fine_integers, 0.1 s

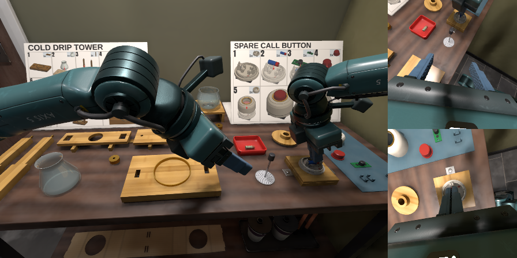R 439 -325 56, 1 -43 -90, -100 -1 0, 1. L 364 -80 147, 25 -66 -71, -94 -34 0, 78. Base. Camera 118 -4 363, 83 -4 -56, -4 -100 0
43896,-32471,5643,19871,-19719,4489,130,36354,-7967,14728,20943,-14661,8734,7761,0,0,0

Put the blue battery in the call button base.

43893,-32472,6417,19911,-19771,4459,871,36344,-7968,14749,20942,-14663,8737,7761,-13,-6,-1
